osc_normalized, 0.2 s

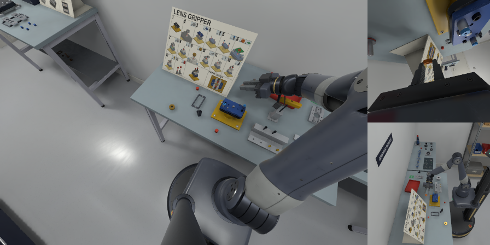R 504 156 120, 15 78 -60, -98 18 0, 22. Base. Head 30 64. Camera -5 184 611, 38 22 -90, 50 -87 0

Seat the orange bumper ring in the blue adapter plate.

[-0.302, -0.021, 0.051, -0.006, 0.003, 0.124, 0.73, 0.000, 0.000, 0.000, 0.000, 0.000]
